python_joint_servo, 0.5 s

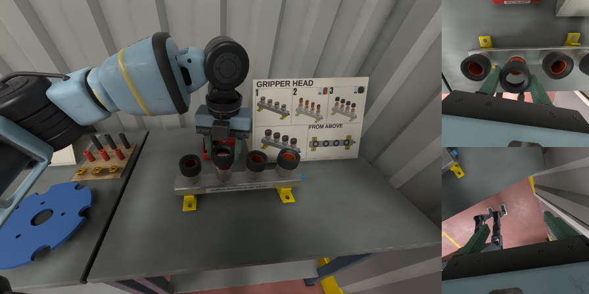R joints 35 116 25 116 -52 104 -145, 331 -397 310, 0 0 -100, 0 -100 0, 110. L joints 127 18 -82 92 99 -100 73, 488 38 174, -1 0 -100, -5 -100 0, 56. Torso joints 389. Base. Head 7 41. Camera 204 10 449, 74 9 -66, 12 -99 0
right.servo_j([0.607, 2.018, 0.431, 2.027, -0.911, 1.813, -2.529])
right.gripper.move(0.110)
left.servo_j([2.210, 0.307, -1.425, 1.612, 1.731, -1.754, 1.282])
left.gripper.move(0.056)
torso.move(0.389)
base.move(0.000, 0.000, 0.000)
head.move(0.120, 0.722)

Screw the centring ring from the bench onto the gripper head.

left.servo_j([2.198, 0.302, -1.433, 1.599, 1.710, -1.741, 1.270])
left.gripper.move(0.046)
base.move(0.000, 0.000, 0.001)
head.move(0.118, 0.724)
